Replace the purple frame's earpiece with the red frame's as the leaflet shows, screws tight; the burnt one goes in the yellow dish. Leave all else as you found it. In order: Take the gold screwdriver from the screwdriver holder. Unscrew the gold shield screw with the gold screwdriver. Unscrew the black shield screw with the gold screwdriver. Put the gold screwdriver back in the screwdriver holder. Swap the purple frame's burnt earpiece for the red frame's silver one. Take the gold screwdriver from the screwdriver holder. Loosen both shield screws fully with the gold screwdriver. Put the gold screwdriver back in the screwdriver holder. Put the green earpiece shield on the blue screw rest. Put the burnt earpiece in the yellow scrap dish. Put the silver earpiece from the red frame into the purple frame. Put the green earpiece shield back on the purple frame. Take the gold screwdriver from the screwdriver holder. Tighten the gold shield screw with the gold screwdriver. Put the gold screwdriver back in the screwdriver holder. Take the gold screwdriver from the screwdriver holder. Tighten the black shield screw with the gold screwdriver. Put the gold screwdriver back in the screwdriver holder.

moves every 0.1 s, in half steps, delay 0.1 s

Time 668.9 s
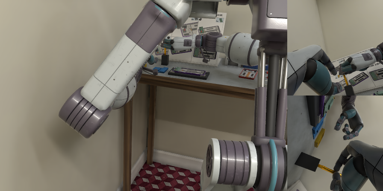C523 R530587640434512574425489435000t523546633i528568636m509555579e666578540 L517593606545536582504591458013t522465654i523418655m509446592e461597444

R502498501
R503498500
R503498500
R503500500
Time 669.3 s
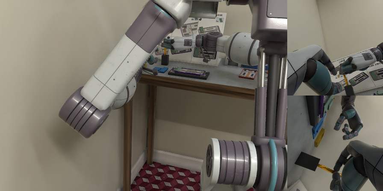C523 R531587640434512574425489435000t524545633i528568636m509555579e666578540 L517593606545536582504591458013t522465654i523418655m509446592e461597444

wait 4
R500502500
hold
R500504500
R500506500
hold
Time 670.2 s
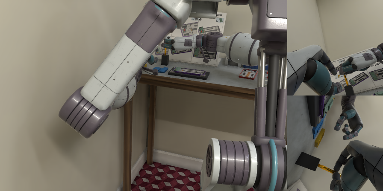C523 R531587640434512574425489435000t524545633i528568636m509555579e666578540 L517593606545536582504591458013t522465654i523418655m509446592e461597444

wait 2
Rt501502499i500497498
R500500500t499500500i500499500
Rt500499500i500501500
Rt500499500
Rt500499500i500502500
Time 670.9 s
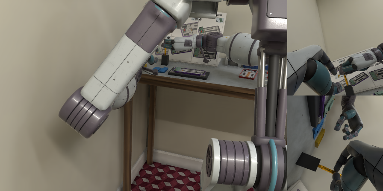C523 R531587640434512574425489435000t523545634i527569636m509555579e666578539 L517593606545536582504591458013t522465654i523418655m509446592e461597444

Rt500497500i499505500m500499504
Rt501494500i499508500m500500507
Rt501491500i499510500m500500507
Rt501489501i499510499m500500508
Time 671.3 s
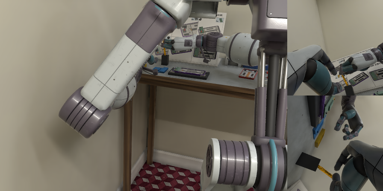C523 R531587640434512574425489435002t524542634i527574636m509554583e666578539 L517593606545536582504591458013t522465654i523418655m509446592e461597444

Rt500493501m500500507
Rt500497500
Rt500500499i500501500
Rt500497504i498505507
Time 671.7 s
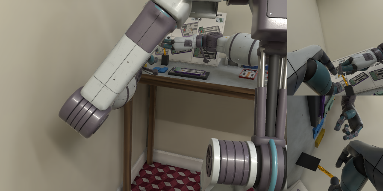C523 R531587640434512574425489435016t524532634i526583635m509554592e666578539 L517593606545536582504591458013t522465654i523418655m509446592e461597444

Rt500485515i496519517
Rt501469519i496535518
Rt498463513i498534510m500500501
Rt498470503i500524500
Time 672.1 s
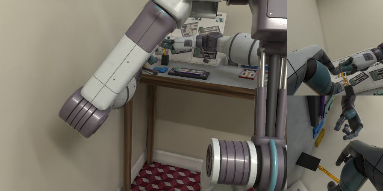C523 R531587640434512574425489435043t525517649i521605653m509555592e666578539 L517593606545536582504591458013t522465654i523418655m509446592e461597444

Rt497484499
hold
hold
hold
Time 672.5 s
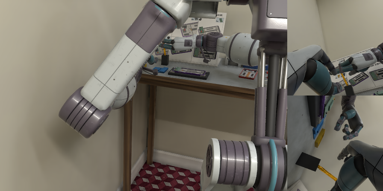C523 R531587640434512574425489435085t522486652i521629653m509554593e666578539 L517593606545536582504591458013t522465654i523418655m509446592e461597444

hold
hold
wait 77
R499498502494504498500
R499496502488508496500
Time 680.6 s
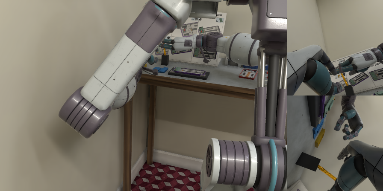C523 R531588640435513575424489436085t521487652i521629653m509554593e666578539 L517593606545536582504591458013t522465654i523418655m509446592e461597444

R499492502483510496500
R499496502480510493500
R498494503480510493500
R498494503480512493500
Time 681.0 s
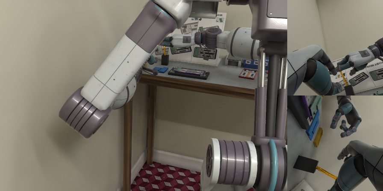C523 R530587641441525577419484443085t521487652i521629653m509554593e670570544 L517593606545536582504591458013t522465654i523418655m509446592e461597444

R498494503477512494500
R498492503476512493500
R497494505474512492500
R497492505474514492500
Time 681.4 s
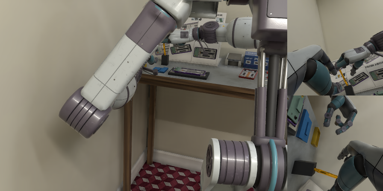C523 R530586642450540577413479454085t521487652i521629653m509554593e674553553 L517593606545536582504591458013t522465654i523418655m509446592e461597444

R497494505474514492500
R498492506474514492500
R497494505472514491500
R497494505471514489500
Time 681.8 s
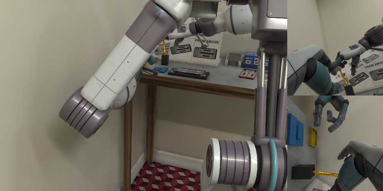C523 R530586643460557572408476468085t521487652i521629653m509554593e671526563 L517593606544536582504591458013t522465654i523418655m509446592e461597444

R498494506471516489500
R498494506471516489500t500505502i500492502
R495494507471516489500t500508502i500488502
R497494505471516489500t500511501i500487501
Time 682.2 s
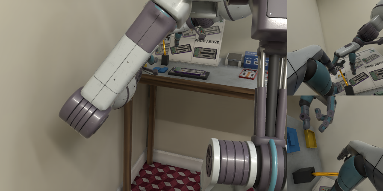C523 R530585644474575561403478486077t521491653i521622654m509554593e656495568 L517593606544536582504591458013t522465654i523418655m509446592e461597444

R497494505471516489500t500511500i500489500
R497496505471516489500i500490500
R495496507471518489500i500490500
R497496505471518489500t500502498i500489500
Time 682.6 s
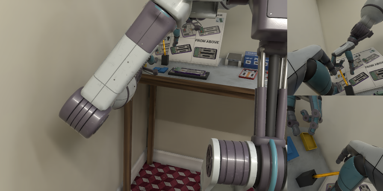C523 R530585644485587547401483500059t522502654i522609655m509554593e645483567 L517593606544536582504591458013t522465654i523418655m509446592e461597444

R497496505472516491500t500505500i500489500e437460493
R498498506472516491500t500508500i500489500
R499500504472516491500t500510500i501489500e447486495
R497496505472516491500t500511500i501489500
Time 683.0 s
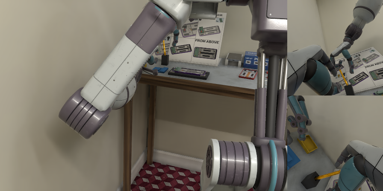C523 R530585645497596527402492517044t521510653i522593655m509554593e629473565 L517593606544536582504591458013t522465654i523418655m509446592e461598444

R497502505472516491500t500511500i501490500e460508499 L500502500
R497504505474516492500t500511500i500495500
R498504506474514492500t500511500i500497500e472524502 Le500500500
R498500506476514493500t500511500e475530504
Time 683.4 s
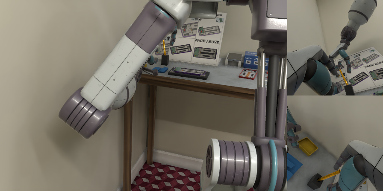C523 R530585645504600509404502527027t521522653i523585655m509554593e622475565 L517594606545536582504591458013t522465654i523418655m509446592e461598444

R498504506476514493500t500499500e478536504 Le500498500
R498502506479514492500t500505499i501491499m500500498e479538505
R497510500479512492500t500501500i500499500m499500500
R498496506480512493500t500505500e479538502
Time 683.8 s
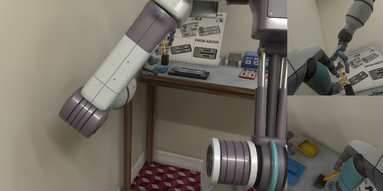C523 R529586645510599489408514537017t522529653i523579654m509554592e616484566 L517593606544536582504591458013t522465654i523418655m509446592e461597444

R499504502480512493500t500502500i500501500m500500501e482552505
R500508503480510493500t501511498i502491498m501500497
R499506504482510495500t500502500i500502500m501500500e476550500
R498504503485508494500m500500501
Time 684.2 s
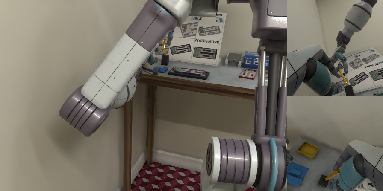C523 R530586645513596475411522541010t522535652i524577654m509555591e613492566 L517594606545536582503591458013t522465654i523418655m509446592e461596444

R499502502491506496500
R499496502e497510500
R501500498500500500500
hold
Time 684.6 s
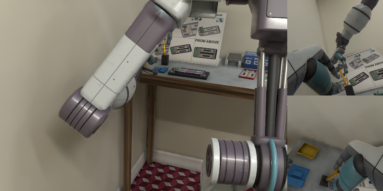C523 R529587645513594469414527543016t522533653i523583654m509555593e610498566 L517594606545536582504591458013t522465654i523418655m509446592e461597444

R500498503t500502500
R500504500t500505500i500496500
R500504497
R502502497t500504500e510504502
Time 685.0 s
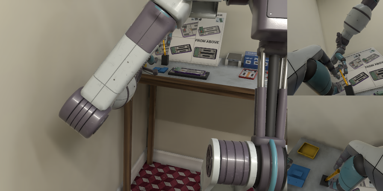C523 R529587645513594469413526542012t522536653i523582655m509555593e610499566 L517593606545536582504591458013t522465654i523418655m509446592e461597444

Rt500499500
Rt500506499i501494499m500500498
Rt499500500i500500501m500500499
Rt500501500i499500500
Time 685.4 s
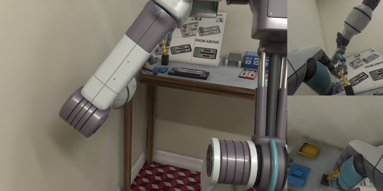C523 R530587645513594469413526542006t522540653i524577654m509555592e611500567 L517593606545536582504591458013t522465654i523418655m509446592e461597444

Rt501510497i501491497m500500499
Rt500500501i500499500m500500501
Rt500504499i501496499m500500499e506506502
Ri500498500m500500496
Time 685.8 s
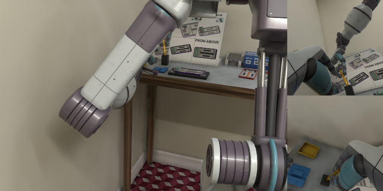C523 R530587645513594469413526542002t522543653i524574654m509555592e612500567 L517593606545536582504591458013t522465654i523418655m509446592e461597444

hold
Rt499497501i499505501m500500502
Rt500499501i500503501
Rt500502500i500499500m500500499
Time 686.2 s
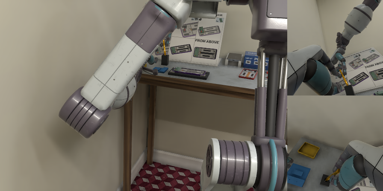C523 R530587645513594469413526542002t521543653i524575654m509554591e612500567 L517593606545536582504591458013t522465654i523418655m509446592e461597444

hold
Rt500499501i500501501m500500502
Rt500502501
Rt500501500i500499500m500500503
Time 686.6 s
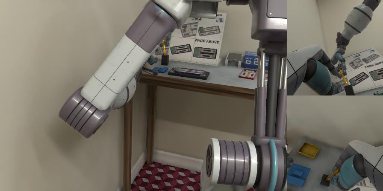C523 R530587645513594469413526542000t522544653i524574655m509554591e612500567 L517593606545536582504591458013t522465654i523418655m509446592e461597444

Rt500506498i500494498m500500497
Ri501493498
Rm500500496
Rm500500496
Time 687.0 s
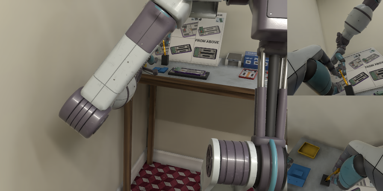C523 R530587645513594469413526542000t521546652i524572654m509555589e612500567 L517593606545536582504591458013t522465654i523418655m509446592e461597444

Rt501504499m500500496
Rm500500496
Rm500500496
hold
